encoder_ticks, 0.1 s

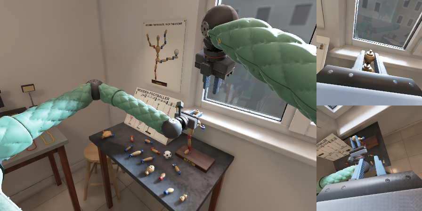R joints 117 47 -80 106 -80 93 -110, 726 -177 475, 39 16 -91, -8 -97 -21, 29. L joints 100 24 -101 109 4 -84 99, 884 -51 277, 100 2 0, 2 -100 0, 28. Torso joints 471. Camera 216 -413 630, 66 63 -39, 70 -72 2
3382,2582,1136,3257,1142,3110,794,29,3180,2326,904,3288,2098,1088,3174,28,471

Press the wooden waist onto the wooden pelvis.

3382,2582,1136,3257,1142,3110,794,29,3177,2326,903,3288,2094,1087,3175,1,471
